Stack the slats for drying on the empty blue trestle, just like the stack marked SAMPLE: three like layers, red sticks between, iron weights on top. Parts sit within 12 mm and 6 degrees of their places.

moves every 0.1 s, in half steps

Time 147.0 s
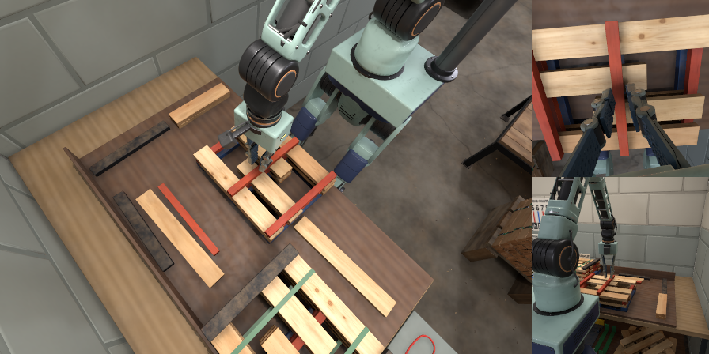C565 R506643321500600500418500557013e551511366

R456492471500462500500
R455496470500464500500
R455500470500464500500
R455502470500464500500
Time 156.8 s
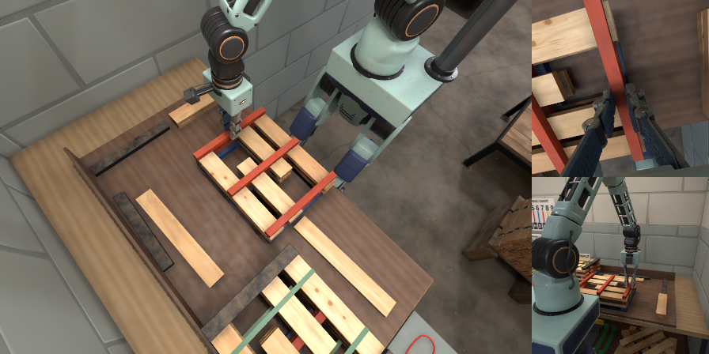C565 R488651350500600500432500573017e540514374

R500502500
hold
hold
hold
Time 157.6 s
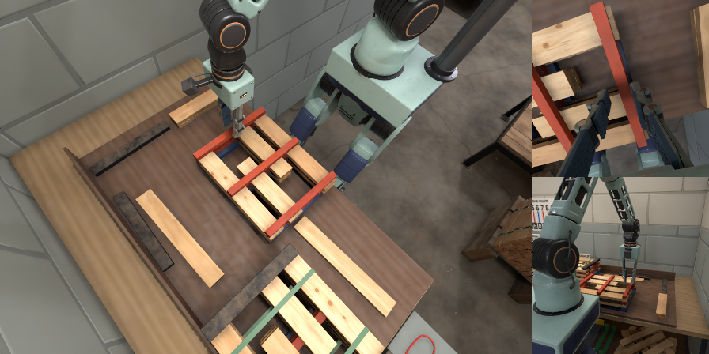C565 R490642348500600500437500578032e545511375

R541446456500532500500
R556460437500536500500
R564478428500536500500
R564488428501536498500
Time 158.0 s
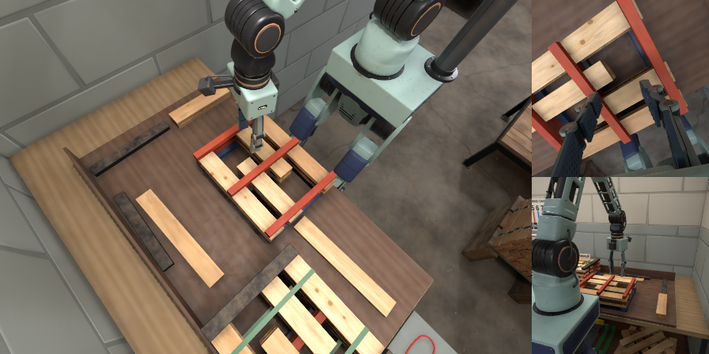C565 R502635334499600500460500592059e556507373

R565496429501536498500
R566502427500536500500
R568508426500536500500
R568510426498536499500
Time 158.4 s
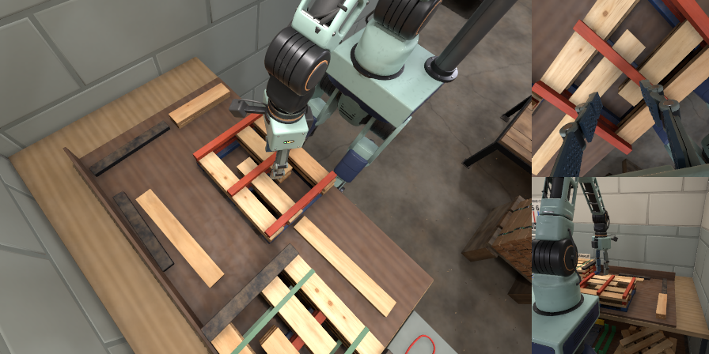C565 R517635317500600501486499599059e561507367

R565514426498536499500
R565516426500536500500
R565520429500536500500
R565522429498536499500
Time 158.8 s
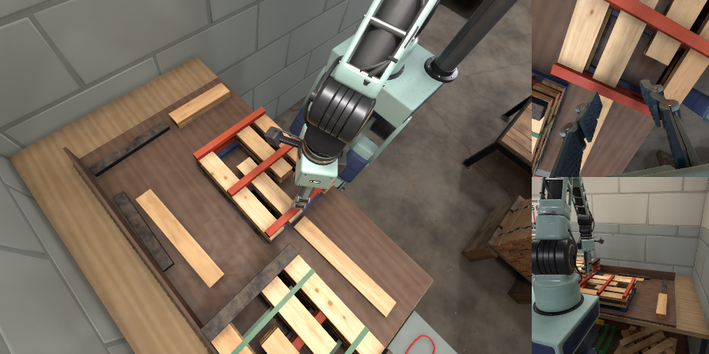C565 R532639301500600501514499599059e565509357

R562524429497536500500
R564526428499536502500
R565528429500536500500
R562532429498536499500
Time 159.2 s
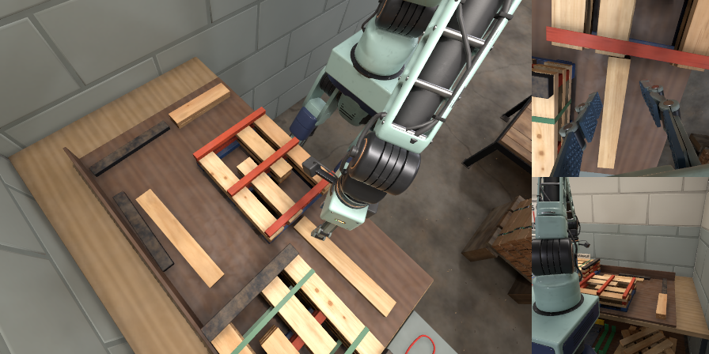C565 R546645285500600501541499591059e570515346

R560536432497536500500
R561540434497536500500
R555542439500532500500e524540450
R545542449500528500500e519538456
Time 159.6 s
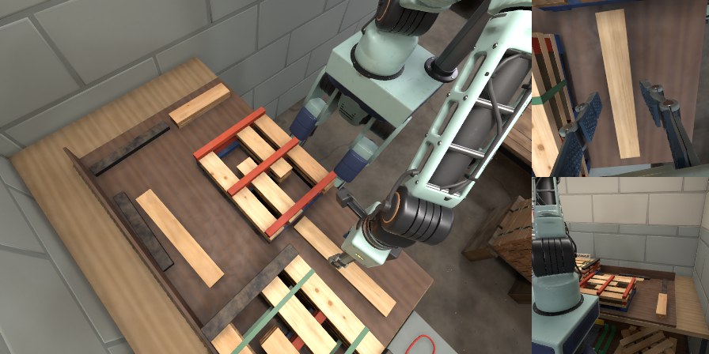C565 R558654271500600501563499578059e576523333

R531536463497522500500
R520528477497514500500
R509516492498508499500
R502504497
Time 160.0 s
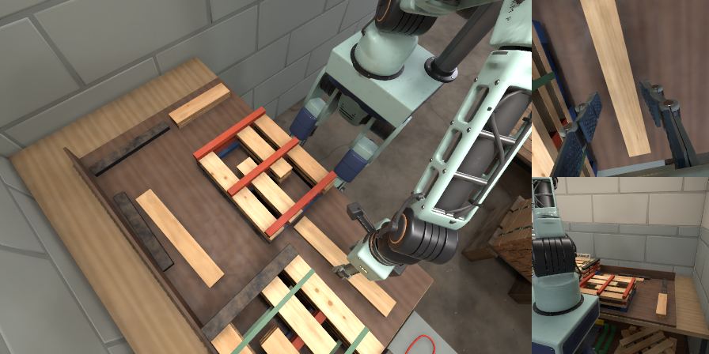C565 R562660267500600500570500571059e579528328

hold
hold
R503520500
R504538501
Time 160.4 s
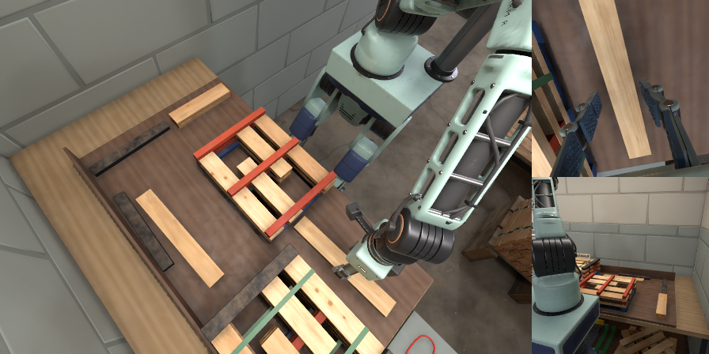C565 R562662267500600500570500571059e579529327

R503544500
R503538500
R500524500
R500512500
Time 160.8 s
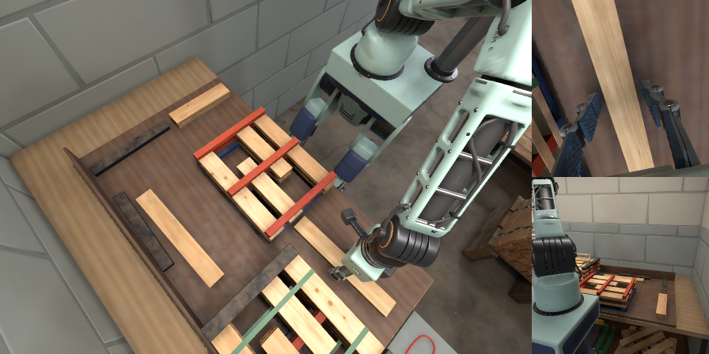C565 R563669267500600500570500571059e578534324

R500504500
hold
R500500500500500500483
hold
hold
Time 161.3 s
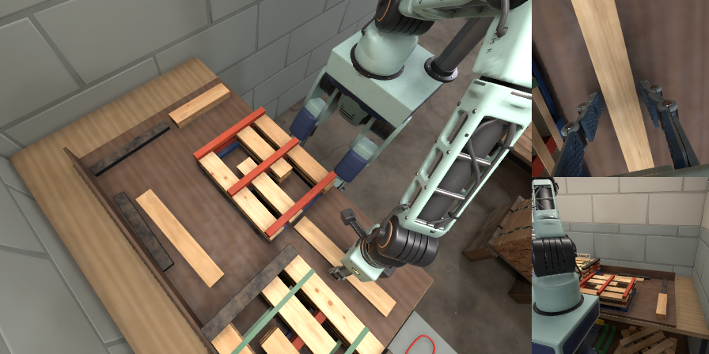C565 R563670267500600500570500571051e578534323

hold
hold
hold
R500484500500500500490
R500466500500500500490
